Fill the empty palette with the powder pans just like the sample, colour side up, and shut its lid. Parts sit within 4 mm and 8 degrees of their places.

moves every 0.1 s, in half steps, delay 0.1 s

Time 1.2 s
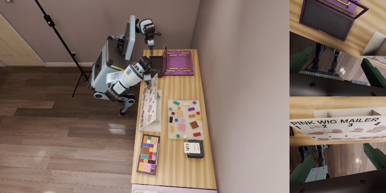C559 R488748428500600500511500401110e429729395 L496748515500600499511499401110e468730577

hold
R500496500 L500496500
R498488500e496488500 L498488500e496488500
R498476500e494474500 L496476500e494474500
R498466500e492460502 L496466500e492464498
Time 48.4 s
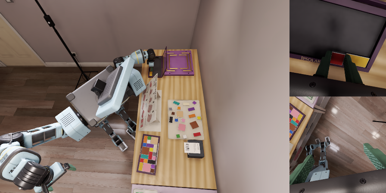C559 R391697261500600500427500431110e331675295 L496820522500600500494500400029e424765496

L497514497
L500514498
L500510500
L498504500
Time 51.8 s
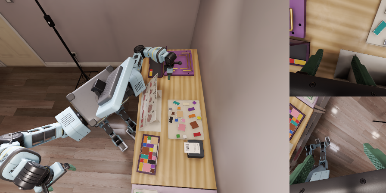C559 R391697261500600500427500431110e331675295 L536779460500600500491500400064e481745506

L533534401
L530546401498502498500
L526550404
L523554407e576496455
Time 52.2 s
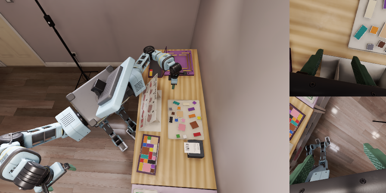C559 R391697261500600500427500431110e331675295 L543787438500600500489500401064e500743499

L525556410500502500500e575500451
L525558410e576490444
L523562407498502498500
L521564409
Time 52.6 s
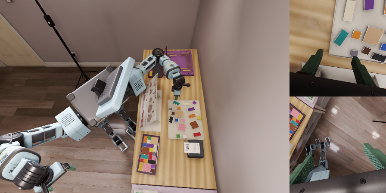C559 R391697261500600500427500431110e331675295 L548799418500600500488500401064e517740486

L521562411500502498500
L521560418
L519558426498502500500
L515550446e540482432
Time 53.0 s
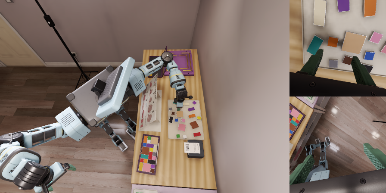C559 R391697261500600500427500431110e331675295 L552812400500600501487501401064e531735468

L511542465
L506526482
hold
L502502500
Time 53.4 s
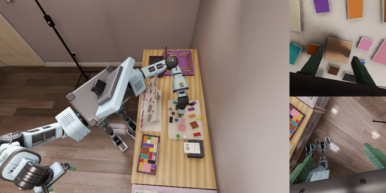C559 R391697261500600500427500431110e331675295 L554820393500600500486500401064e535733461

hold
hold
L504510501
L506518501
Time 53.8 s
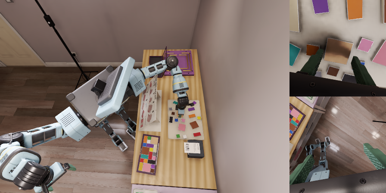C559 R391697261500600500427500431110e331675295 L554821393500600500486500401064e535733461

L504520499
L502516500e504496491
L500510500e504490491
L500504500e501498496
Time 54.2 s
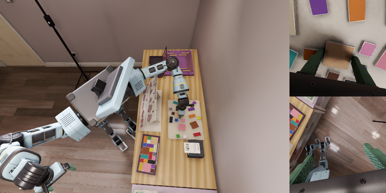C559 R391697261500600500427500431110e331675295 L555824393500600500486500401064e536733458

L500502500
hold
hold
hold
L500500500500500500491
